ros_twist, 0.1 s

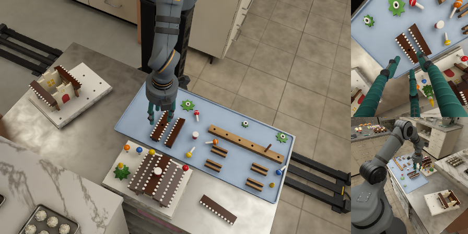R 554 280 108, 0 0 -100, -14 99 0, 56. Base. Camera 1063 495 1008, -50 -15 -85, -42 90 8

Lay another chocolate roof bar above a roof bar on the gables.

twist: {linear: {x: -0.048, y: 0.165, z: -0.078}, angular: {x: 0.02, y: 0.00, z: -0.36}}
gripper: {position: 0.056}
cmd_vel: {linear: {x: 0.000, y: 0.000}, angular: {z: 0.00}}
